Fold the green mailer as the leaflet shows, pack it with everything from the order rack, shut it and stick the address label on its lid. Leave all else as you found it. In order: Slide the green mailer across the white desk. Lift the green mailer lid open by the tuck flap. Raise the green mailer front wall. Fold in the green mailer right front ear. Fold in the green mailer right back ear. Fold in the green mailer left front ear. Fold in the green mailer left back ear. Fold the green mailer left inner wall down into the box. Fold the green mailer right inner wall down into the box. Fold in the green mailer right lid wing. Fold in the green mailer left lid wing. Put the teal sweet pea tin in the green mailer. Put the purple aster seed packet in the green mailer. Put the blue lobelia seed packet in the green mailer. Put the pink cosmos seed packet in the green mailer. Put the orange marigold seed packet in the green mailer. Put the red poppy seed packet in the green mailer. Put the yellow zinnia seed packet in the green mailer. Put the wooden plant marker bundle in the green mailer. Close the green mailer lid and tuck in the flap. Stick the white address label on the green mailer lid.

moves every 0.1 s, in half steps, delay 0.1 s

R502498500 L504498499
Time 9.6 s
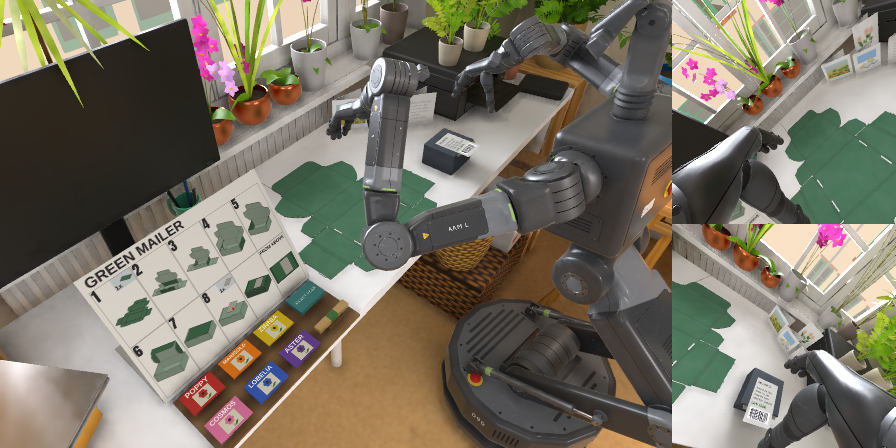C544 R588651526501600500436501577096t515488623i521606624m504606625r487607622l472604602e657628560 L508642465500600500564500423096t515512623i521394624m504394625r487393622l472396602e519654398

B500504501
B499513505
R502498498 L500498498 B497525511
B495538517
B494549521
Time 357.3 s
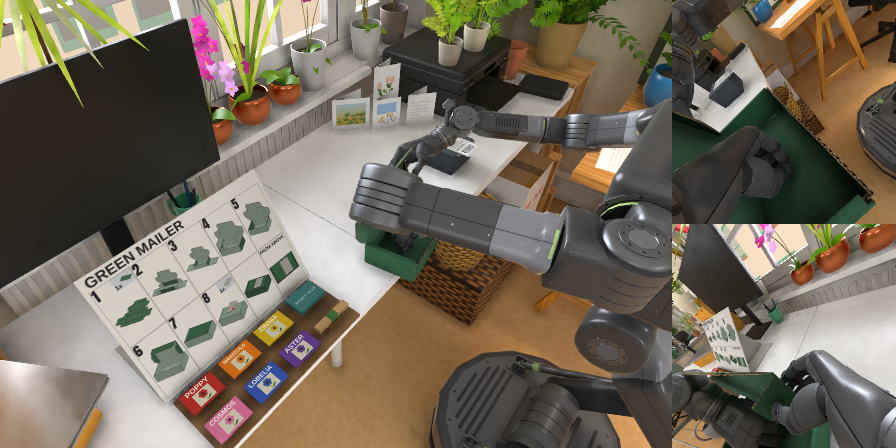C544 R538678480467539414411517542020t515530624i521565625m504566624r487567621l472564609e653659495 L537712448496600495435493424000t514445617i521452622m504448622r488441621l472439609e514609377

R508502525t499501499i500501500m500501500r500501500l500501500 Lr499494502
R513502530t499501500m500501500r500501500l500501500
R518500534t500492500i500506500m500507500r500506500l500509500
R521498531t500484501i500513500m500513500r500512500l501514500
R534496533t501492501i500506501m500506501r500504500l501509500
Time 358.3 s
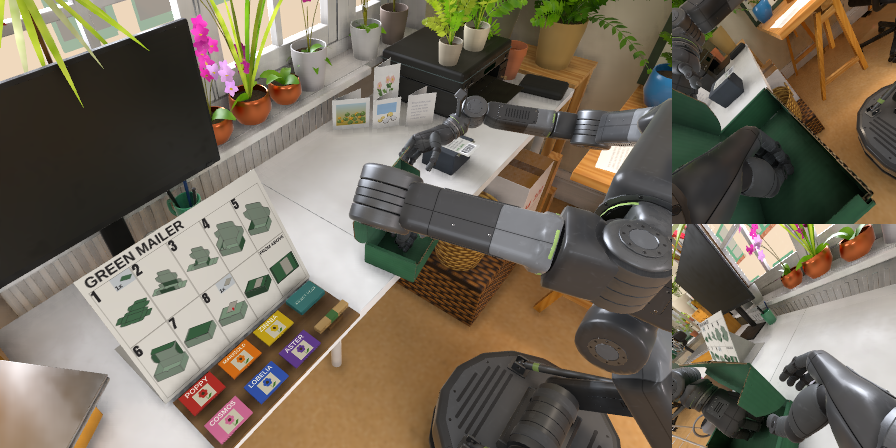C544 R548678492467539414411518542049t515515624i521579625m504579625r487580621l472582610e660657497 L537712448496600495435494424000t514445617i521452622m504448622r487441622l472439609e514609377

R500498498
R502498498502498500500t500503500i500497500m500497500r500497500l500499499 L503504493r500494502
R510494496510492500500t501508499m500498500l501497499 L510476486
R517492493520484499500t500502500i500498500m500498500r500498500l501500500 L519444479
R525488490526480498500t500502500i500499500r500496500l500496500 L519418470r500499500
R526488486528478499500t501512498i500493499m500496499r500494500l500493500e507472517 L518414463r500504499
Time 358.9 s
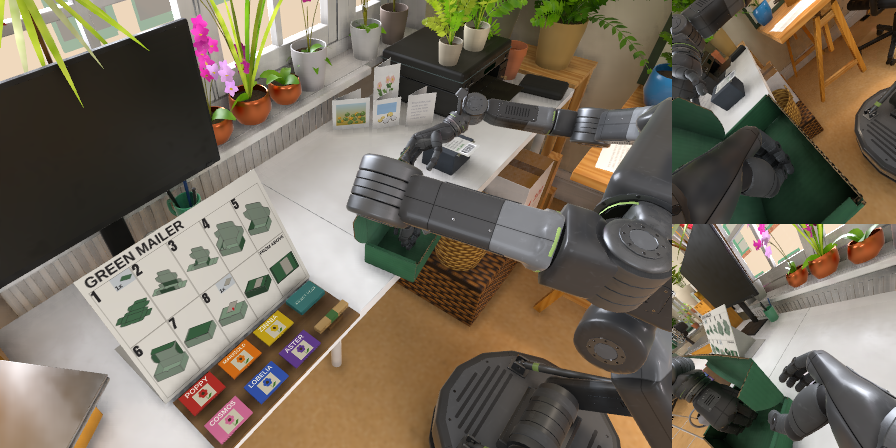C544 R550678492473546415409515538042t515519624i521576625m504577625r487577622l473581609e661656497 L539706446496600495435493424000t514445617i521451622m503448623r487435623l472439609e514605376

R529492479530480499500t500501500i500498500m500498500r500498500l500499500 L513420457r500505498
R530494473530482499500t500503500i500496500m500495500r500495500l500497500 L509428456500498498500t501521507i500489503m500493502r500503499l500499500
R531498465530482499500i500497501l500495500 L496444450505490493500t501522507i500488503m500492502r500500499l500498500
R532498460531482501500t500502500i500496500m500495500r500495500l500495500 L485460444510482486500t501521507i500490503m500493502r501500500l500499500
R532500458533482501500t500503500i500495500m500495500r500496500l500495500 L474474439513478480500t501524508i500487504m500491503r500498500l500497500
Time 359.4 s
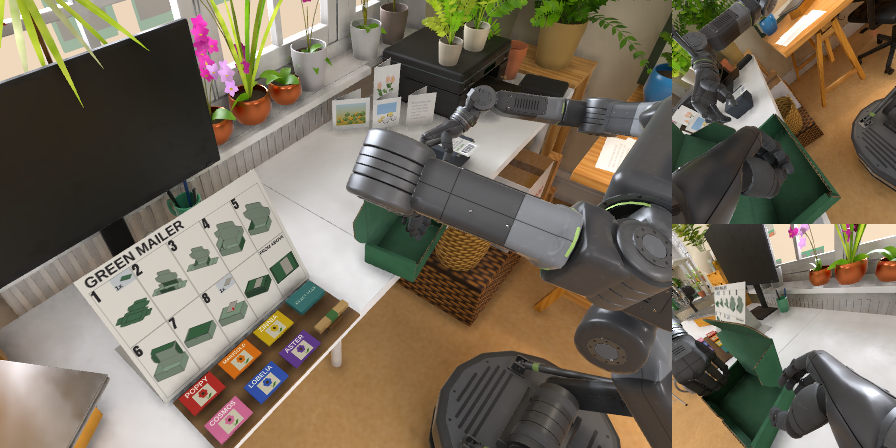C544 R558678486486566426404508525031t515524624i521570626m504571625r487569622l472572609e665651501 L540689436498600497438496422000t514444616i521451622m503447622r487439621l472438609e513588366

R531502456533484501500i500494500m500495500r500495500l500495500 L471478438513476480500t501523508i500488504m501492503r500499500l500499500
R531502456533484501500t500503500m500495500l500495500 L472478440513474480500t501526508i500485504m500489503r500496500l500496500
R531502454531484501500t500503500i500495500m500495500r500496500l500495500 L472476442513474480500t501523508i501488504m500493503r499500500l501500500e495544373
R525502453531484501500t500503500i500497500l500497500 L472476444515474479500t501528508i501483504m500488503r500496500l500496500
R514506449531484501500t500503500i500497500m500497500r500498500l500497500 L472478440515474479500t501523508i501487504m500492503r500501500l500501500e515562368
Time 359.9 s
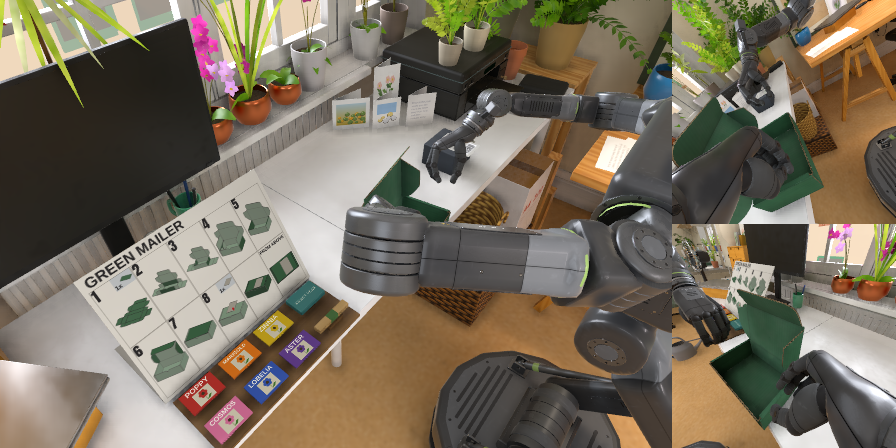C544 R565679477494583444401502514020t515528624i521563626m504563625r487563622l472565609e671647502 L534684422514599509456515411000t514445616i521451621m503446622r487437622l473435609e509594338

R492508449531482503500t500504500l500499500e474498500 L474478441515476479500t501529508i501482504m500487503r500495500l500495500
R477514445531482503500i500498500m500498500r500498500l500498500 L474482439513476478500t501524509i500487505m500493503r500501500l500501500e533560383
R464512443531482503500t500503499i500497499e442506493 L474478441513474480500t501529509i500481505m500488503r500496500l500496500
R466522441531482501500t501512497i499492498m500496499r500498500l500498500 L478486443511476480500t502516502i499489501m501493500r500495500l500495500e547552403
R464514443531482503500t500501500i500499500m499500500 L486484464508484489500t501508500m501495500r500495500
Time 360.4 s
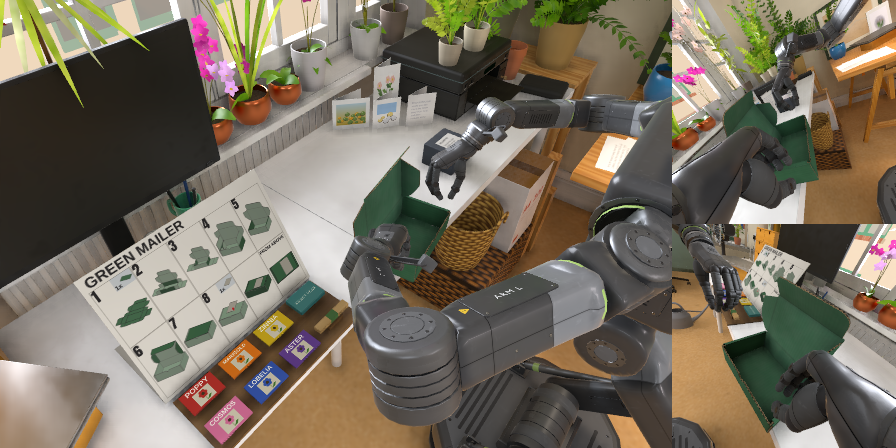C544 R562683465499594466400498500011t516533624i521558625m504560625r487560622l472562609e664649502 L528679409527593525479531407022t515471625i522435626m503434625r487433622l472431609e515607308

R466524443531482503500t500507498i500497499m500498499r500499500 L495496481
R461528450527484504500t499496502i500503501m500500501
R457542459527484504500t500501500i500499500m500499500 L500498502500500500500
R454554467525484502500t501510497i500495498m500497499
R453560471523484502500t500498501i500502500m500500501
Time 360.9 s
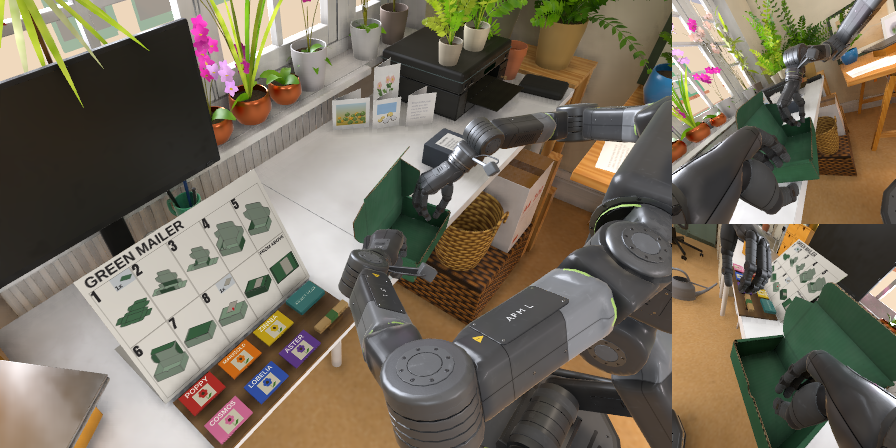C544 R551692453500600492401498484001t516540623i521555624m504558625r487559622l472561609e645654497 L527678405530591529485534407031t515476624i521430625m504430625r487430622l472427609e520611300

R462558480516488501500t499495502i500504501m500501501
R472556490511492502500
R486548502
R493544507
R495540509
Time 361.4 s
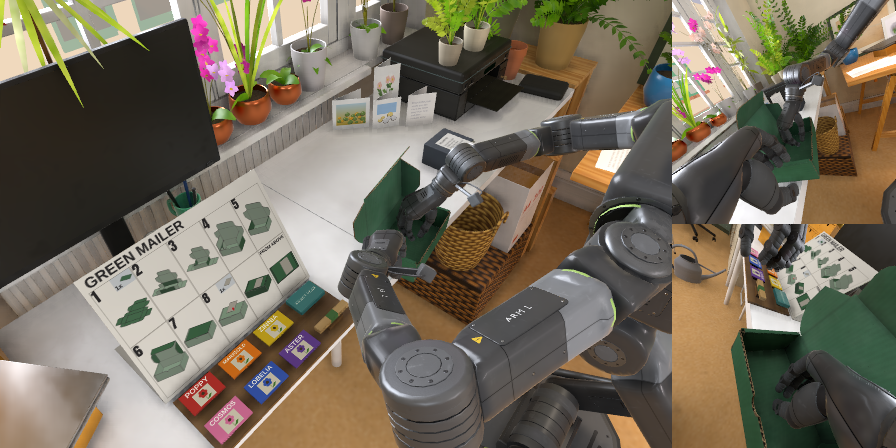C544 R544704451499600500403499477008t515535624i521558625m504559626r487559622l472561609e639658493 L526678405529591529485534407031t515476624i521430625m504430625r487430622l472427609e520611300

R495538507
R497524505
hold
hold
hold
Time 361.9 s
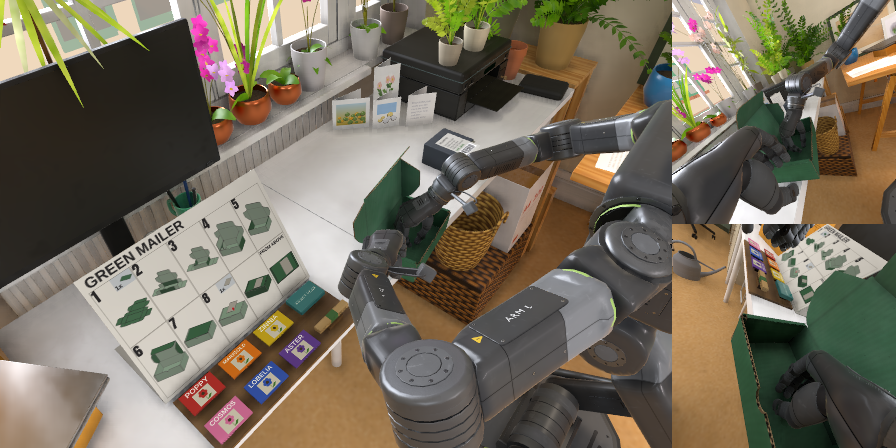C544 R543710452499600500403499477008t515535624i521558625m504559626r487559622l472561609e639661491 L527678405529591529485534407031t515476624i521430625m504430625r487430622l472427609e520611300

hold
L504498501
L507498503
R502498502
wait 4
R502504500
R502510500
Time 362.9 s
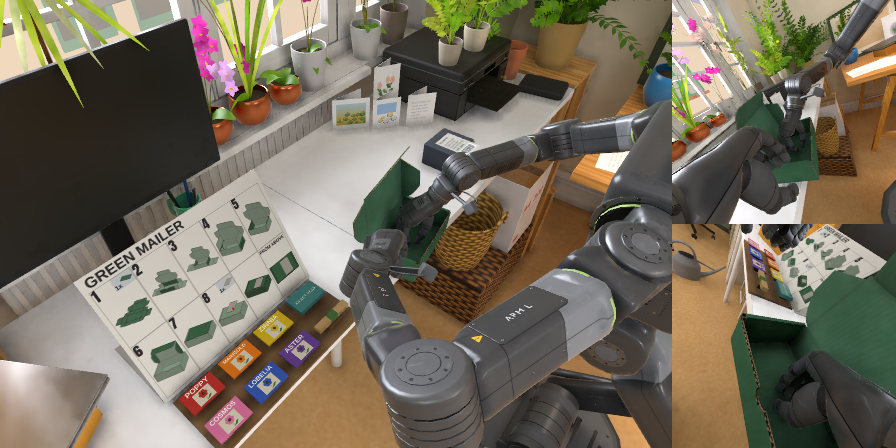C544 R543710453499600500403499477008t515535624i521558625m504559626r487559622l472561609e640661491 L527678406529591529485534407031t515476624i521430625m504430625r487430622l472427609e519611301

R502514500
R502518502
hold
R504518501t501501500
hold
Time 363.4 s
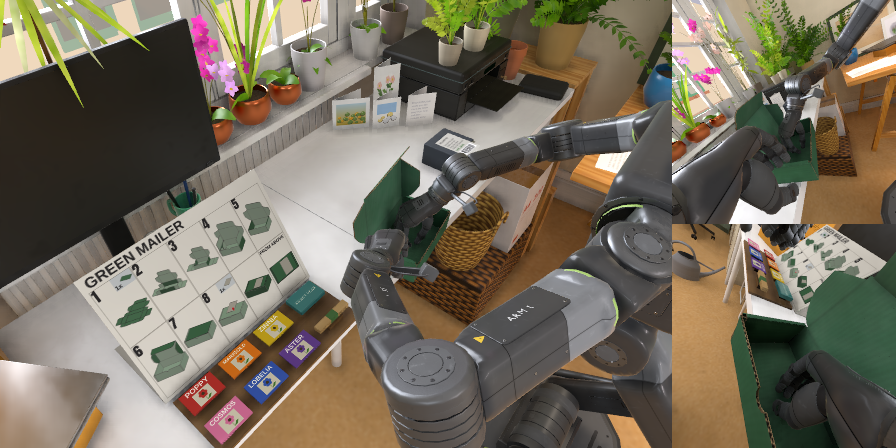C544 R543711452499600500403499477009t515535624i521558625m504559626r487559622l472561609e639661491 L527678405529591529485534407031t515476624i521430625m504430625r487430622l472427609e519611301

R504516501
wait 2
R502502502500500498500
R502492502500502498500
R493488497499510506500
R485488492499518516500
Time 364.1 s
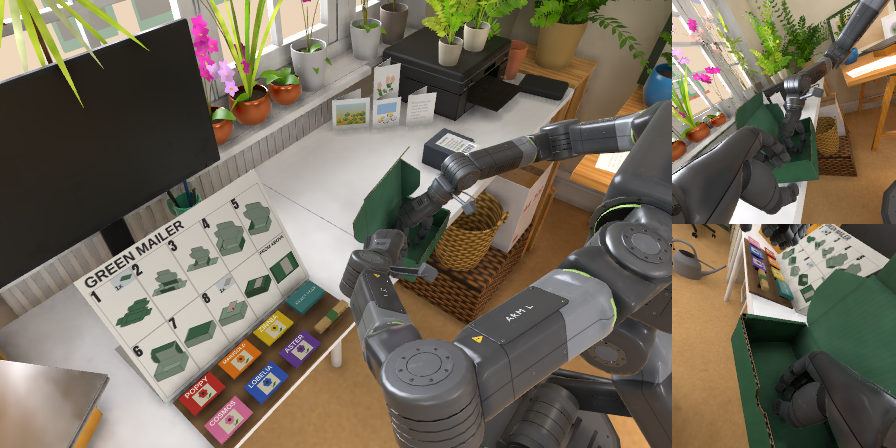C544 R543710452499600500402499479008t515535624i521558625m504559626r487559622l472561609e639661491 L527678406530591529485534407031t515476624i521430625m504430625r487430622l472427609e519611300

R480494489498522523500
R476496488498524523500
R474498488498526523500
R474500488500524522500
R476500500499518516500
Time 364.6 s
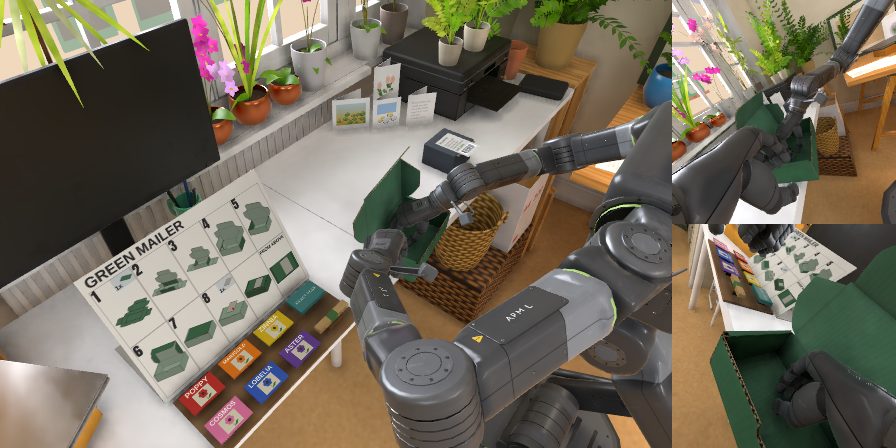C544 R537709450483599499401483497008t515536624i521558625m504559626r487559622l472561609e641668485 L527678406529591529485534407031t515476624i521430625m504430625r487430622l472427609e519611300

R477498510500508510500
R475496520
R475496522
R475496522
R477498522
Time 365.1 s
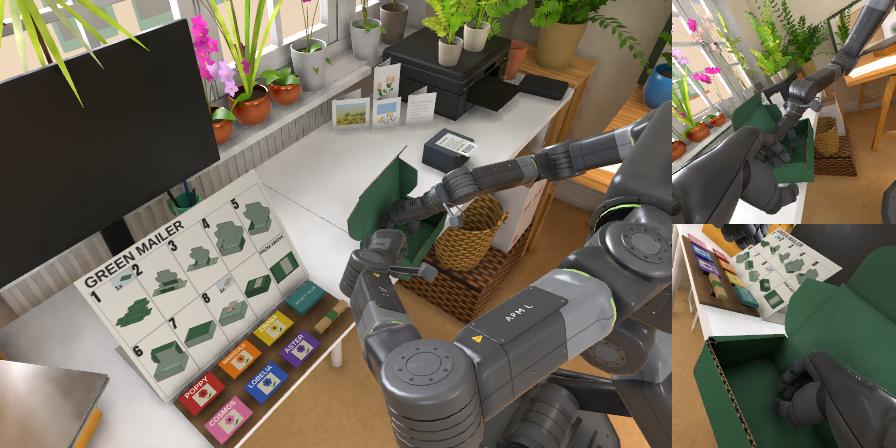C544 R530709453477597500403477502008t515536624i521558625m504559626r487559621l472561609e639670482 L527678406529591529485534407031t515476624i521430625m504430625r487430622l472427609e519611301

R476498524
R478498524500500498500
R487498520501496494500
R498498514502492488500e479468518
R512498512503488479500
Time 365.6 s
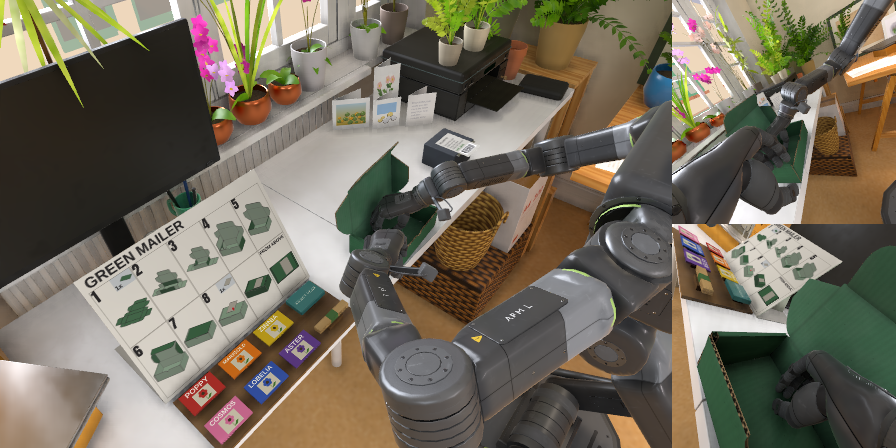C544 R526709458480598500402480501008t515536624i521558625m504559626r487559621l472561609e635667483 L527678406529591529485534407031t515476624i521430625m504430625r487430622l472427609e519611301

R522494511502484475500
R530496509501482471500
R530496507501480471500
R528498508501482471500
R525500506502484475500
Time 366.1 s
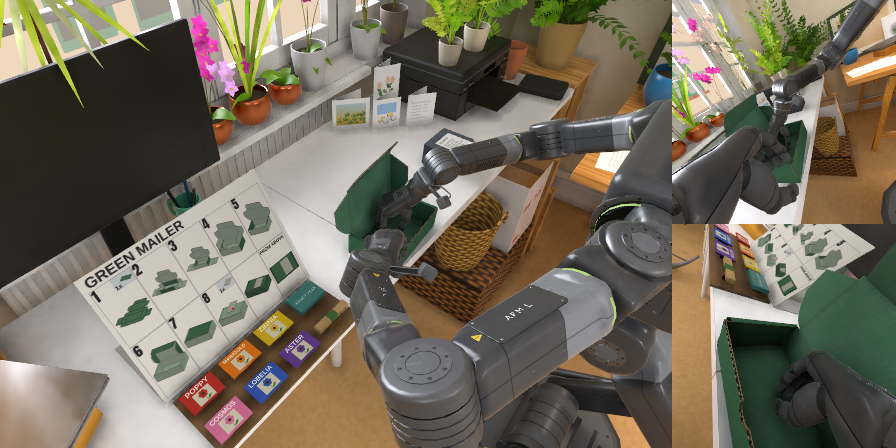C544 R531709460501600501401501487008t515536624i521558625m504559626r487559621l472561609e630658488 L527678406530591529485534407031t515476624i521430625m504430625r487430622l472427609e519611301

R519506503501490484500
R511514502
R504512501500498498500
hold
hold
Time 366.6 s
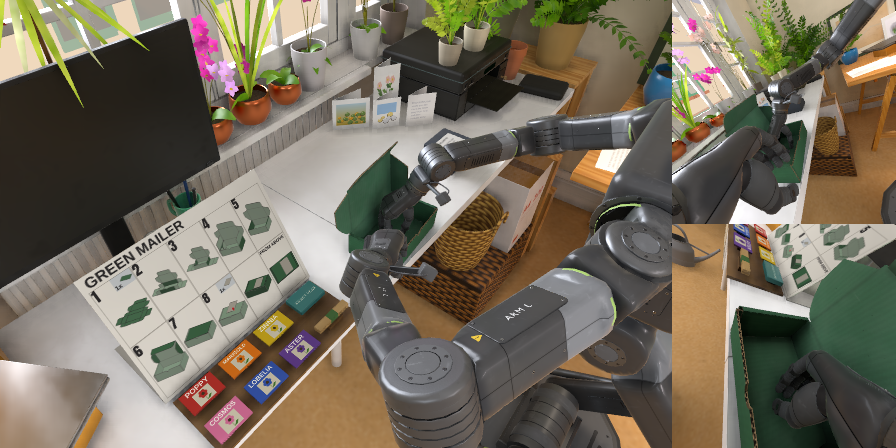C544 R534711461510599502402510481007t515536624i521558625m504558625r487559621l472561609e628656489 L527678406529591529485534407031t515476624i521430625m504430625r487430622l472427609e519611301

hold
R504506499m500501500
R504510499
R504512499
R504514499i501502501
hold
R506516501i501503502m500502501
Ri500504502
Ri500505502
R508518501i500506502
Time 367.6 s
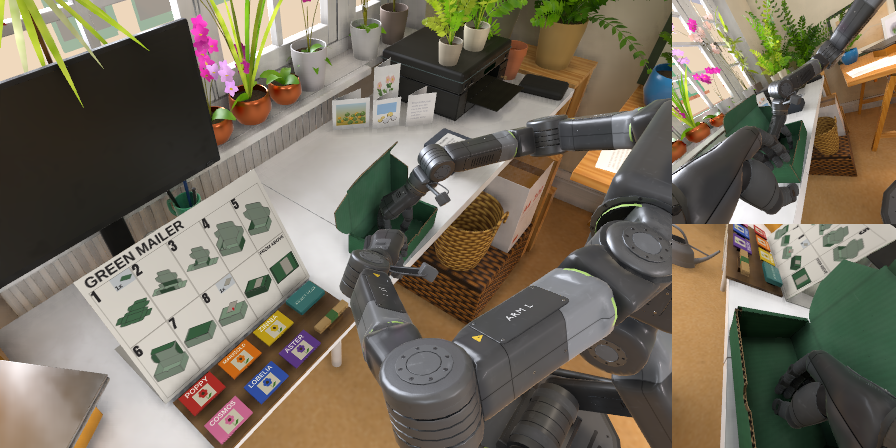C544 R534711461509600502402509481006t515535625i521555625m504558625r487559621l472561609e628656489 L527678406529591529485534407031t515476624i521430625m504430625r487430622l472427609e519611301

Ri501507502m500503501
hold
Ri501508503m500503502
Ri501509503
hold
Ri500510503 L499496504502500498500
L498492511503496495500
Ri500511503m499503502 L497488521507492493500
Ri501512502 L495482531511488490500
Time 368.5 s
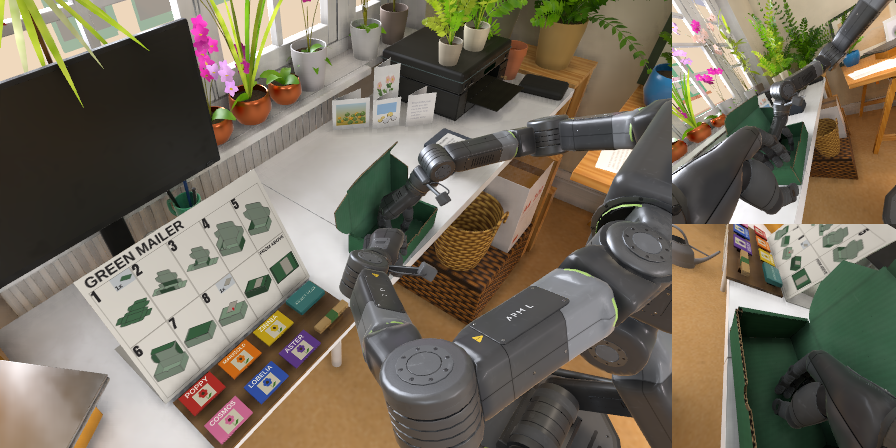C544 R534711461509600502402509481006t515535625i521555625m504558625r487559621l472561609e628656489 L527677407531590531488536408031t515476624i521430625m504430625r487430622l472427609e519611301

L490474540514482486500
R506518501i501513502 L484468547515478481500
L478466550517472479500e497526507
L470466554518468475500
Ri501511503 L462466553517464471500
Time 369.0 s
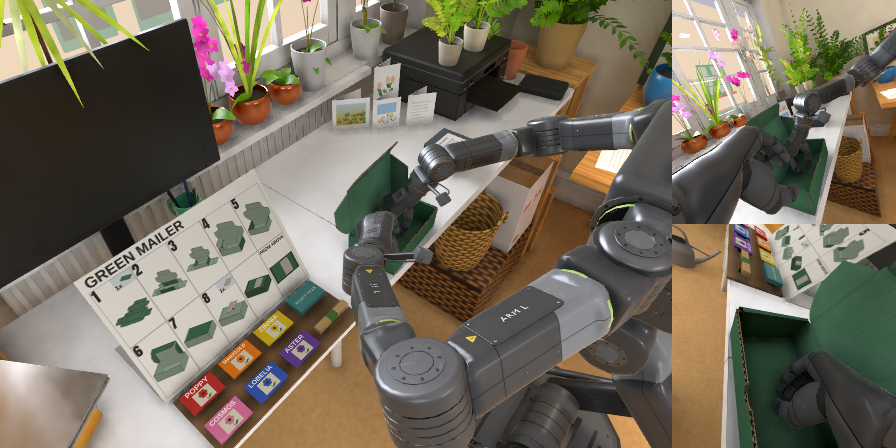C544 R534711460509600502402509481008t515535625i521558625m504558625r487559621l472561609e628656489 L524670417536581546508547412031t515476624i521430625m504430625r487430622l472427609e518614303

L454468550517460467500
Ri501511503m500503502 L449476545515456465500
L443486536510454462500
L439494524505454459500
L440504516503456455500
